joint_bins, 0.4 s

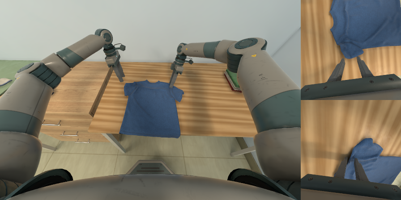R joints 94 19 -121 54 -50 76 -64, 715 -162 24, -25 21 -94, -97 0 26, 28. L joints 80 32 -72 76 89 -97 -47, 700 201 108, -9 -17 -98, -100 0 9, 49. Torso joints 655. Base. Head 0 52. Camera 133 0 573, 62 0 -79, 0 -100 0

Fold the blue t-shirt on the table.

137 127 132 126 126 142 113 63 127 130 129 132 125 131 153 97 128 128 128 128 128 128
